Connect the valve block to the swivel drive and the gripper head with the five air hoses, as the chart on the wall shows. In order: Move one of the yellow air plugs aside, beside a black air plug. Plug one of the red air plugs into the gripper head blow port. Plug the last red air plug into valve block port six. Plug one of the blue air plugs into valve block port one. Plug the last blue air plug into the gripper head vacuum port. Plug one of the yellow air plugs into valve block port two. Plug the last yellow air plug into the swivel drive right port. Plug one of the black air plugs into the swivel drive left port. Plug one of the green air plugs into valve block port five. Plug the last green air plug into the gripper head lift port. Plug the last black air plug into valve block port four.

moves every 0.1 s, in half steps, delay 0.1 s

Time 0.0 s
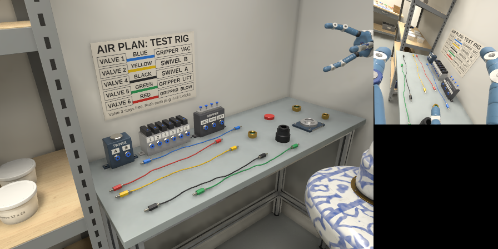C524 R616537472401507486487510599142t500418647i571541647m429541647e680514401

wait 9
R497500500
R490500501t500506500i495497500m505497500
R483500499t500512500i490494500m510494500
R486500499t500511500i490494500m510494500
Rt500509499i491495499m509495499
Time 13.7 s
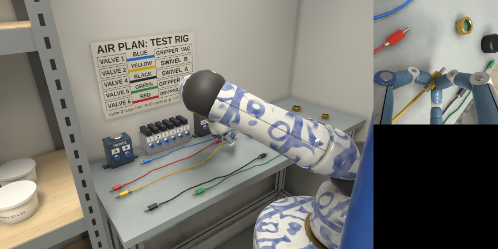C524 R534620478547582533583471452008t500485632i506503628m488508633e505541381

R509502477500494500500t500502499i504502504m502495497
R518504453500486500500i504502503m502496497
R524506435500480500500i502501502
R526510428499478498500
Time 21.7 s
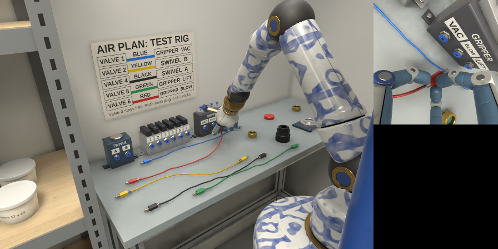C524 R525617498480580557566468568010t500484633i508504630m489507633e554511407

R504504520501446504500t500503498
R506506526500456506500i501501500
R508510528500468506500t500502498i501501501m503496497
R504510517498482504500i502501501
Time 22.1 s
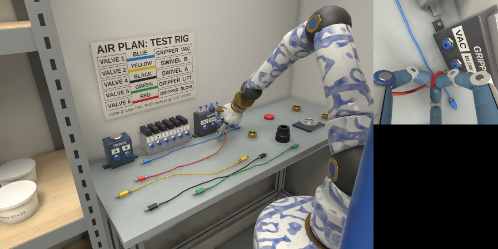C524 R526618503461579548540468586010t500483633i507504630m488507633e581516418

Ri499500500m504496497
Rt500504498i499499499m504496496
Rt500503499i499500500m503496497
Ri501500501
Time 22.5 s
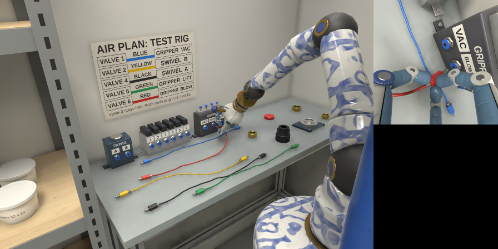C524 R526619504458578545536468588010t500483633i508504630m488507633e587520422

R500500500m503497497
R500500503
R499500508500498500500
R496500511
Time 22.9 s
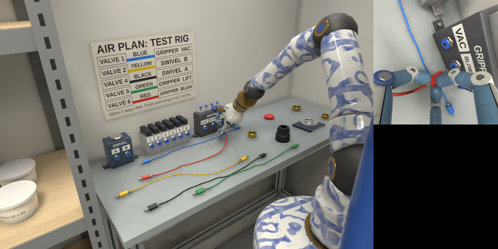C524 R526619505457578545536469588011t500483633i508505631m488507633e588520422

R496498514500498500500
R496498511
R496500508
R497500505
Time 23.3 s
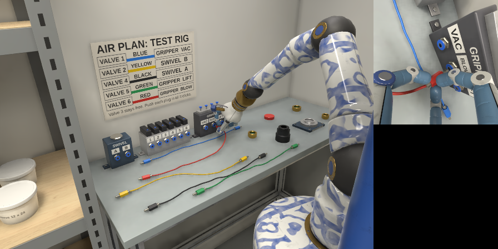C524 R525619507457579545535469588011t500483633i508505631m488507633e588522423

R495500507
hold
R498500504
hold
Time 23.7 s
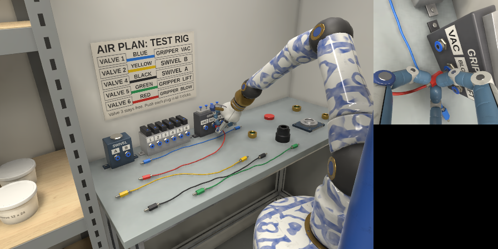C524 R524619508457579545535469588011t500483633i508505631m488507633e587522424

hold
Rt500503498
R498498501504500502500t500506497i496498497m507494495
R498496501510500505500t500509494i491495493m512491490
R497496503512500508500t500512492i489493490m515490487
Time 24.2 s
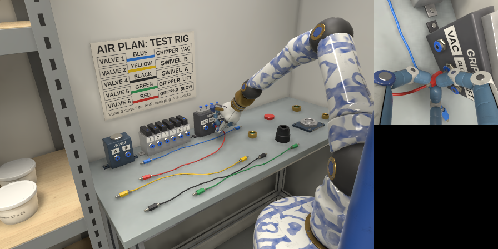C524 R524619508456577546535467588010t500484633i507504630m488507633e587522424

R495498504512500508500i492496494
R497500505511500507500i497498499m516489486
R494500505508498506500i497499499
R495500507t500512492m516487485
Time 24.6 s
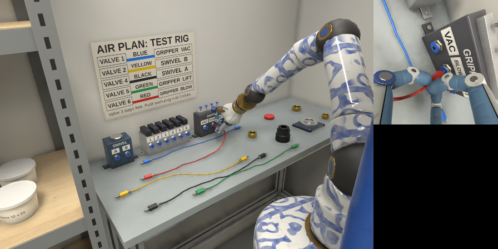C524 R524619509453571552537463585004t500485632i500499623m488508633e591523424

R495498504
Rt500511493i499500501m515488487
Rt500510493i500501501m514489487
Rt500509494i501501502m513489489
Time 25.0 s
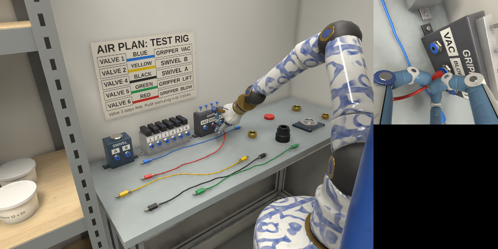C524 R524619509451570552537462585005t500484632i499499624m488507633e593525425

Rt500505497i500501501m507494495
Rt500501500i500499500m501500500
Rt500499500i501500500m499501500
Rt500498500i502501500m499501500
Rt500498500i502502500m498501500
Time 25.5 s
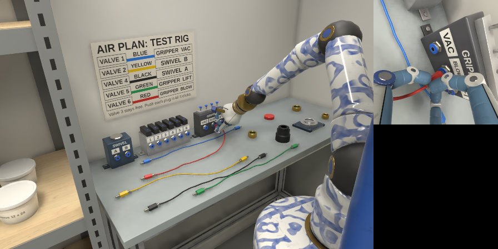C524 R523618509451570552537462585006t500484633i500499624m487508634e593525425

Rt500497500i503502500m498502500
Rt500497499i503502500m497502499
Rt500499500i510506505
Rt500501500i511507507m499500500
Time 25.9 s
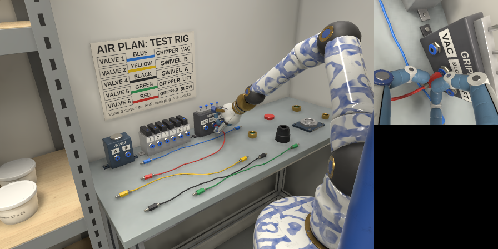C524 R523619510451570552537462585011t500480633i502501624m485509633e593525425

Ri510506507
R502500499501502502500i507504504m500499500
R500502497504506502500i504502502
R500502494507512505500
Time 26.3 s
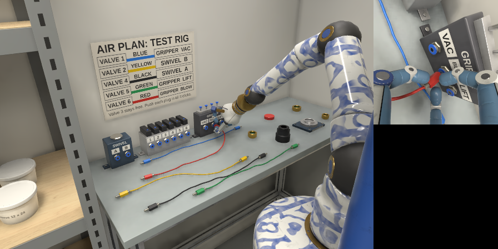C524 R523619510451570553537462585019t500481633i513508631m484509633e593525425

R502504490508518506500i501501501
R505504490509520508500
R505504490511518507500
R503502495507514505500
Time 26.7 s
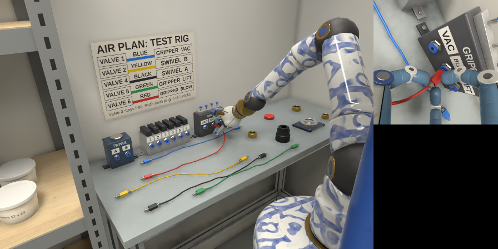C524 R524619508455564562548459578021t500481633i515509632m484509633e590523424

hold
hold
hold
R500502497t500505500i496498500m505498500
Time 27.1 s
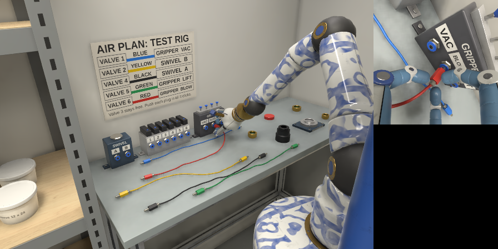C524 R524619508457561566554458573021t500481633i515509632m484509633e588522423

hold
R500502497t500505500i496498500m505498500
Rt500504500i496497500m504497500
R497500503t500504497i494496496m506496495
